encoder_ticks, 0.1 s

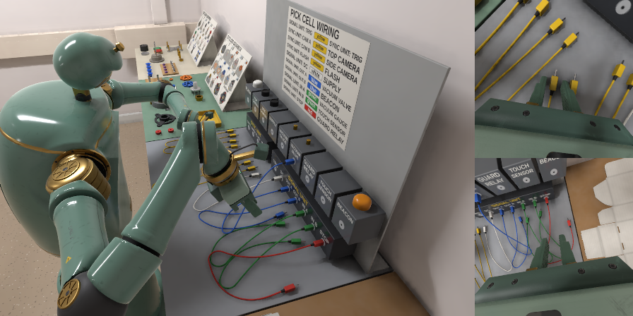R joints 118 84 -73 126 127 -113 79, 455 -379 257, 50 0 -87, 0 -100 0, 22. L joints 81 41 -84 127 89 -128 152, 488 187 19, 45 22 -87, 43 -90 0, 29. Torso joints 228. Camera 281 -844 742, 23 78 -58, 96 -29 0
3393,3007,1216,3487,3499,758,2950,22,2974,2517,1088,3491,3058,591,3776,29,228

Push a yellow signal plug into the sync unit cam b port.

3393,3007,1216,3487,3499,758,2950,22,2973,2517,1089,3489,3057,592,3775,0,228
